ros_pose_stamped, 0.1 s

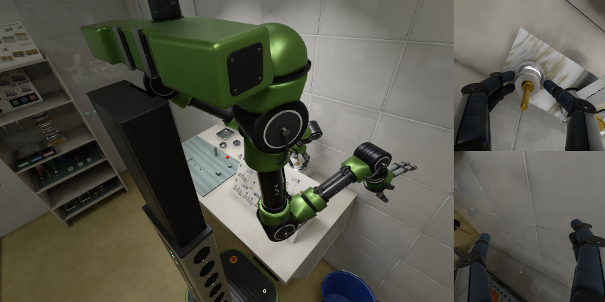R 539 -437 294, 78 -37 -50, 51 -9 86, 126, tips 0 -75 146, 12 74 147, -12 74 147. L 595 -10 102, 4 -8 -100, -40 91 -9, 46, tips 0 32 146, 12 -31 147, -12 -31 146. Base. Camera -224 -472 939, 48 63 -61, 73 -67 -12
right_pose: {position: {x: 0.5388, y: -0.4369, z: 0.2940}, orientation: {x: 0.699, y: 0.513, z: 0.237, w: 0.438}}
right_gripper: {position: 0.1261}
right_thumb: {thumb_x: 0.0000, thumb_y: -0.0749, thumb_z: 0.1456}
right_index: {index_x: 0.0115, index_y: 0.0737, index_z: 0.1467}
right_middle: {middle_x: -0.0115, middle_y: 0.0737, middle_z: 0.1467}
left_pose: {position: {x: 0.5950, y: -0.0101, z: 0.1017}, orientation: {x: -0.205, y: 0.978, z: -0.042, w: 0.010}}
left_gripper: {position: 0.0460}
left_thumb: {thumb_x: 0.0000, thumb_y: 0.0321, thumb_z: 0.1458}
left_index: {index_x: 0.0115, index_y: -0.0310, index_z: 0.1467}
left_middle: {middle_x: -0.0115, middle_y: -0.0309, middle_z: 0.1464}
base: {forward: 0.0000, left: 0.0000, turn_left: 0.000}

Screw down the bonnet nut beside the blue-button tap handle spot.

right_pose: {position: {x: 0.5390, y: -0.4369, z: 0.2938}, orientation: {x: 0.699, y: 0.513, z: 0.237, w: 0.438}}
right_thumb: {thumb_x: 0.0000, thumb_y: -0.0748, thumb_z: 0.1456}
right_index: {index_x: 0.0115, index_y: 0.0736, index_z: 0.1468}
right_middle: {middle_x: -0.0115, middle_y: 0.0736, middle_z: 0.1468}
left_pose: {position: {x: 0.5953, y: -0.0103, z: 0.1021}, orientation: {x: -0.205, y: 0.978, z: -0.042, w: 0.009}}
left_gripper: {position: 0.0449}
left_thumb: {thumb_x: 0.0000, thumb_y: 0.0296, thumb_z: 0.1458}
left_index: {index_x: 0.0115, index_y: -0.0291, index_z: 0.1467}
left_middle: {middle_x: -0.0115, middle_y: -0.0291, middle_z: 0.1464}
